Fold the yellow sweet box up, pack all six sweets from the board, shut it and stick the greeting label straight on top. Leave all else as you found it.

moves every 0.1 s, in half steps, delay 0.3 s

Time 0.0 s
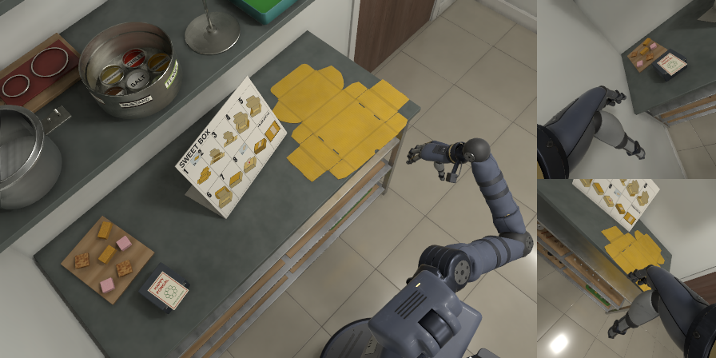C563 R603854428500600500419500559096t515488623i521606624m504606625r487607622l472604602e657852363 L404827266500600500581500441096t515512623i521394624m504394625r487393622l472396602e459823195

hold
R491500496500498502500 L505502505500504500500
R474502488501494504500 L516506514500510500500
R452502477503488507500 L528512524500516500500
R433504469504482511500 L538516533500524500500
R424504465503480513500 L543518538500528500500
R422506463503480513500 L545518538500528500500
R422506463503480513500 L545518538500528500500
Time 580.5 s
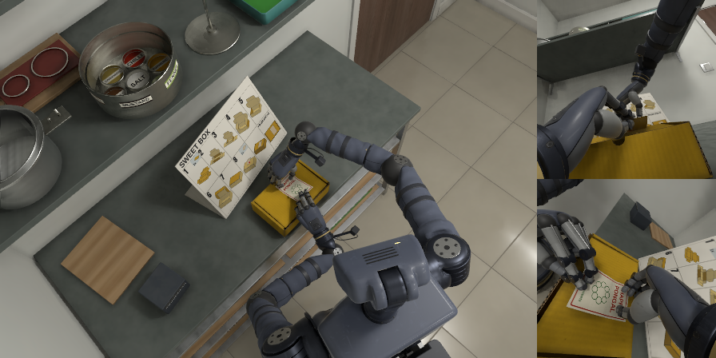C563 R487874434500600500418500443026t516526624i521567625m504567625r487568621l473570609e572821411 L503871418467524591534593488000t515460624i523450625m506448625r490457556l478458551e467863322

Rm500502501 L500498500t501495498m500502499
L500496500t501500500m500501500
Rt498501500 L502496500t500501500i500498501m500498500
L502496498t500502500i501494502m500497500
Rm500503501 L505496497t501503500i501494501m500495500
L508498493t501504499i500491500m500494500r500501502l500501501
Rt498501499 L510498490t502503500i500493500r500502504l501503503
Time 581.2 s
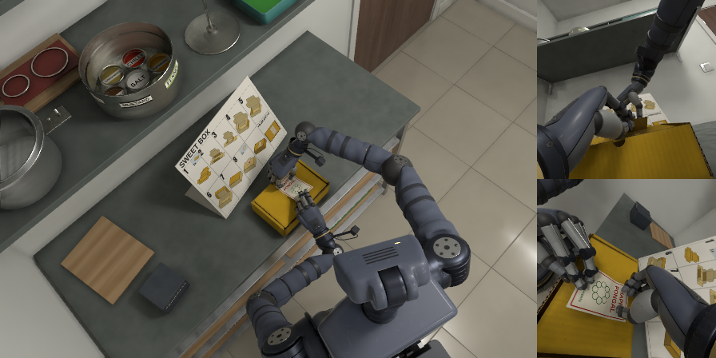C563 R487874434500600500418500443026t516526625i521567625m504566625r487568621l473570609e572821411 L503871418467524591534593487000t514463624i523450625m506448625r490457556l478458551e467863322

L515498485t503501499i500496499r500501503l500502505
L521498476t504499499r500501506l500501503
Ri500502500 L523498470t504498499l500500502
Rt500504499i500499500m500499500 L524496464498500498500t504497499r500501505l501500502
Rt501510498i500496499m500498499 L520496463r500500502e501506488
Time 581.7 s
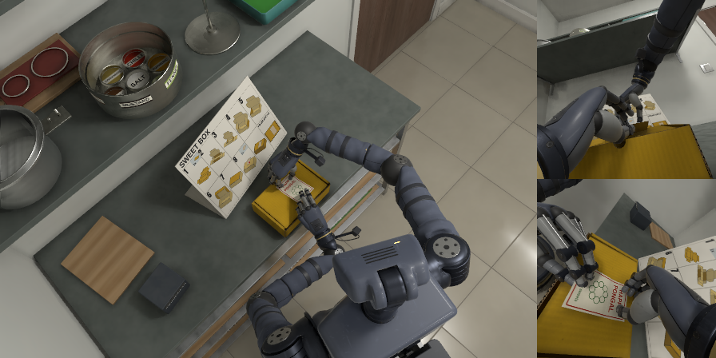C563 R487874433500600500418500443025t515527624i521567625m504567625r487568621l473570609e572821411 L505870416467524591534593488015t513471625i524441626m506441625r490459560l478461555e467863321

Rt502515496i500492498m500496499 L516496465500500500500t501498500r500500502l500500502
Rt501511497 L510496471l500500502
Rt499490503i500504502m500502502 L508498483
L503500495t499500501l500500501
Rm500504502 Ll500500501
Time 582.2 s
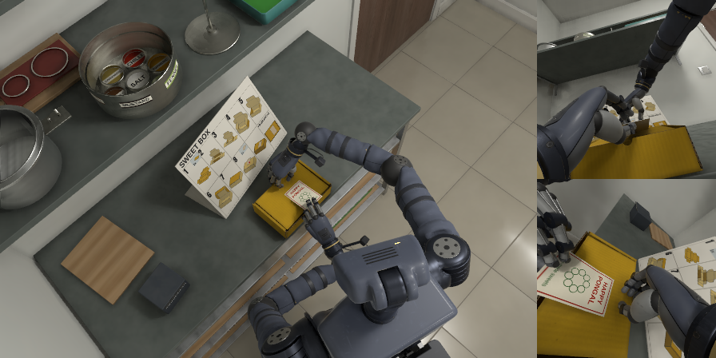C563 R486875433499600500418500443010t516539621i521562623m504565624r487568621l473570609e572821411 L510869407468525591535593487012t517467624i524441625m506441625r490460566l479461558e467865317

Rt500493501i500505501m500504502
Rt500494501i500505501 Lt499500500
Rt500494501m499504502
Rt500495501 L498502502t498500500
Rt500495501i500504501 L497502503
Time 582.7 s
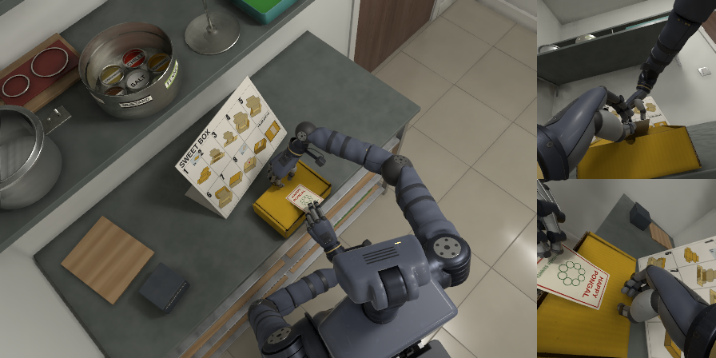C563 R487874434499600500418500443022t515529624i521565625m504566625r487568621l473570609e572821411 L511869405468524591534593487011t516467625i524441625m506441625r490460566l479461560e467866317

Rm500504502
hold
Ri500504500m500505501
Lt500501500
R502508500
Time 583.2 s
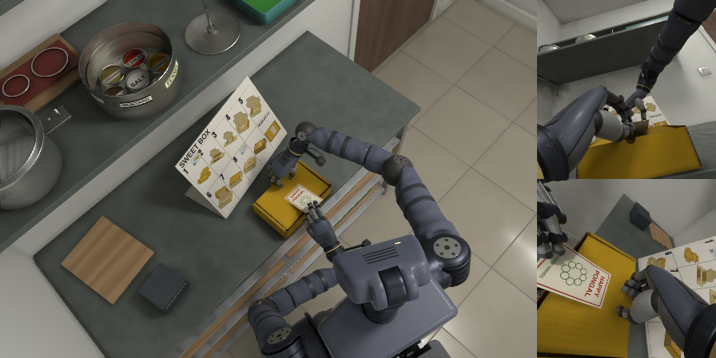C563 R487874434499600500418500443026t515526624i521567626m504566625r487568621l473570609e572821411 L511869405468524591534593487012t514467625i524441625m506441625r490460566l479461560e467866317

R502502500
R502494502i500500501 L500496502t501500499
R502484502t500501500i500501500m500502501 L500492502
R502476502t500508498i500497499m500498499 L498490502
R503470503t500502499i500497499m500497499 L497486505
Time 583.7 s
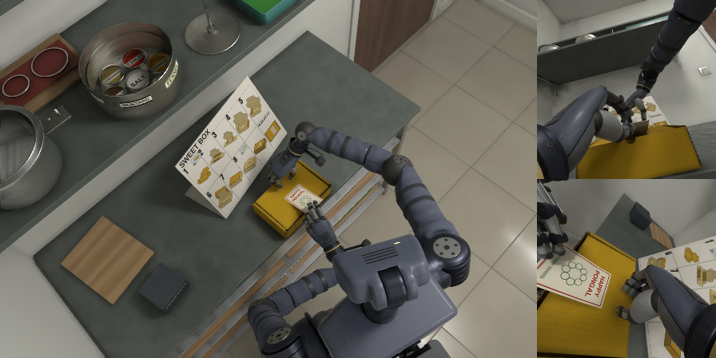C563 R487874434500600500418500443031t515524625i521571626m504569625r487568621l473570609e572820411 L511869405468524591534593487012t514468625i524441625m506441625r490460566l479461560e467866317

R505470503 L496484509
R507472506 L495484513t500500501
R507476508 L493486513
R505480507 L493486513
R503486505 L494490511
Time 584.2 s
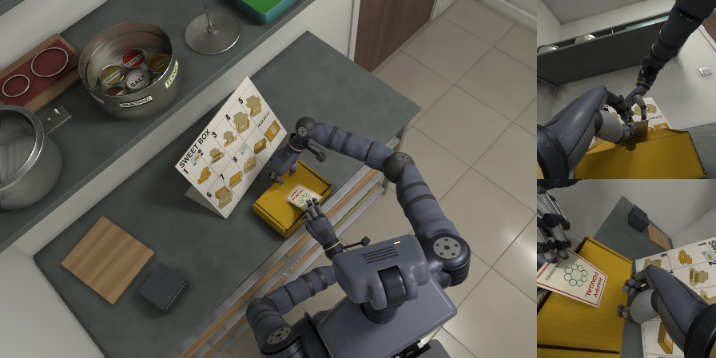C563 R488867435500600500418500443027t515526624i521568625m504568625r487568621l473570609e574818412 L510866407468524591534593487012t515468624i524441625m506441625r490460566l479461560e466865318

R503492503 L496492507
R502496500 L497496503
L500498502
R500498500
L500500500
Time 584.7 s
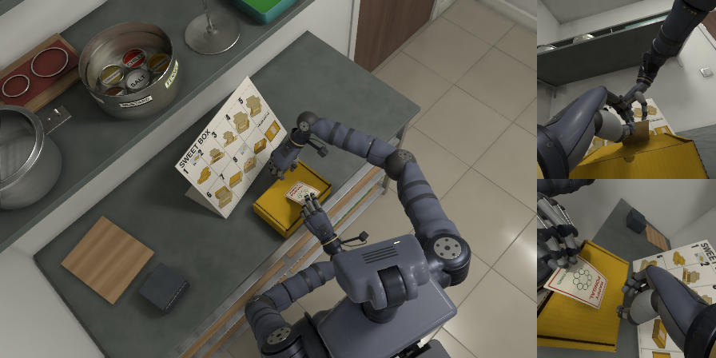C563 R489863436500600500418500443027t515526624i521568625m504568625r487568621l473570609e574816413 L509863410468525591534593487012t515468625i524441625m506441625r490460566l479461560e465864319

R500500500
hold
hold
L500500498
Lt501500499
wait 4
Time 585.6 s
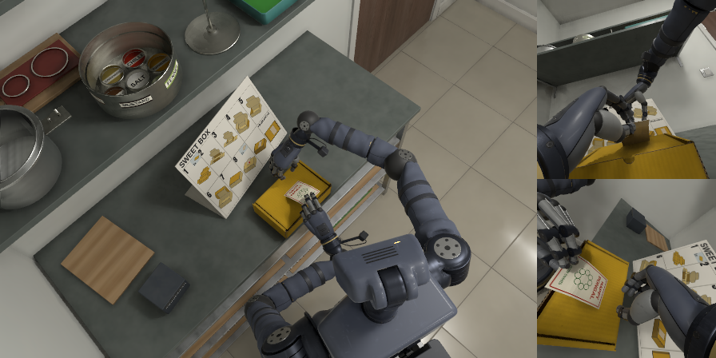C563 R489863436500600500418500443027t515526624i521568625m504568625r487568621l473570609e574816413 L508863410468524591534593487012t515468624i524441625m506441625r490460566l479461560e465864319

L498496502t499500500
L494492507t499499501
L491492514
L486494517
L484498519e491490512
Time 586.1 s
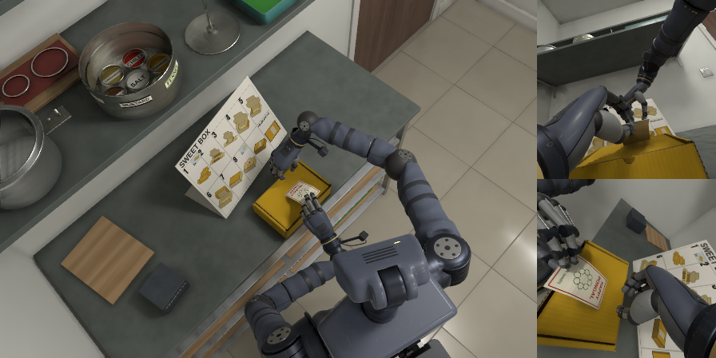C563 R489863436500600500418500443027t515526624i521568625m504568625r487568621l473570609e574816413 L508862410468524591534593487012t515468624i524441625m506441625r490460566l479461560e465863320

L483500521
L486502519498500502500t500501500
L488502516
L494504511
L497504505
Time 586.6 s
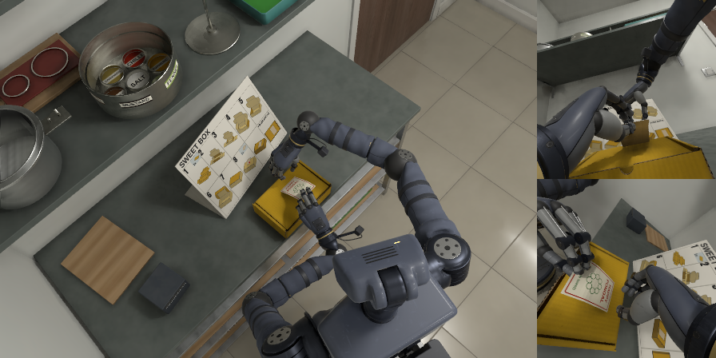C563 R489863436500600500418500443027t515526624i521568625m504568625r487568621l473570609e574816413 L504861416468525591534593487011t515467625i524441625m506441625r490460566l479461560e463861322

R500502498 L500506502
R500504498 L500508500498500498500
R501508496 L503508497497500497500
R501508496 L503508495495500495500
R499508494 L503510497495500493500
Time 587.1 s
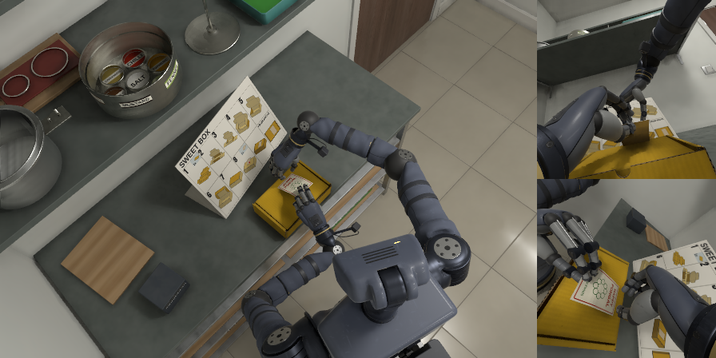C563 R489864436500600500418500443027t515526624i521568625m504568625r487568621l473570609e574816413 L503863418468526591534593486012t515468625i524441625m506441625r490460566l479461560e464861322

R499510494 L503512497493500492500
R501510494e506500501 L505512497491500492500
R501510494 L503512497490500490500
R499508496 L502510498490500490500
R499510494 L500510500490500490500
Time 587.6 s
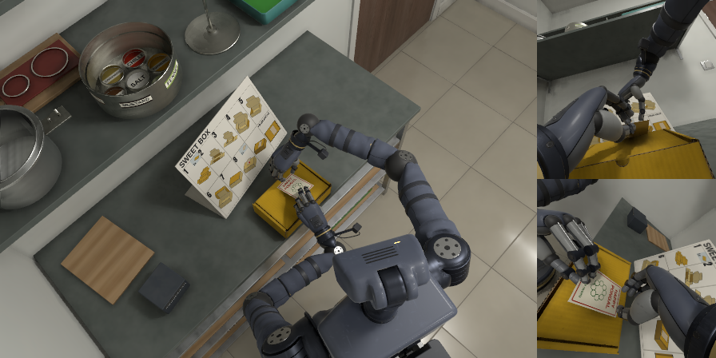C563 R489866434500600500418500443027t515526624i521568625m504568625r487568621l473570609e575817413 L504866417469533589540590481012t515468625i524441625m506441625r490460566l479461560e464863321

R501510494 L500510500492500490500t500501499
R501510494 L500510500491500492500
R501508496 L498508502493500492500t500501500
R501508496 L498504502493500492500
R501508496 L498504502495500495500e498496502
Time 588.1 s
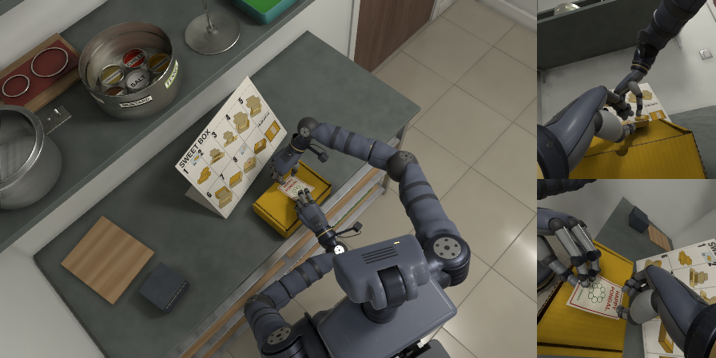C563 R489869433500600500418500443027t515526624i521568625m504568625r487568621l473570609e576819413 L504869416473542586547584474012t515468624i524441625m506441625r490460566l479461560e465864319

L498502500497500497500t501499500
R500502498
hold
Lt500499500
hold
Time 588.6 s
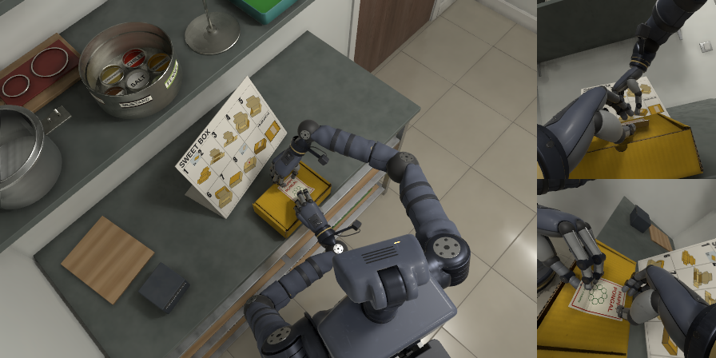C563 R489870432500600500418500443027t515526624i521568625m504568625r487568621l473570609e576819412 L504871417475548584551580470013t515469624i524441625m506441625r490460566l479461560e465863319

R500500500
R500508500
R500516500
R500518500
R500514500
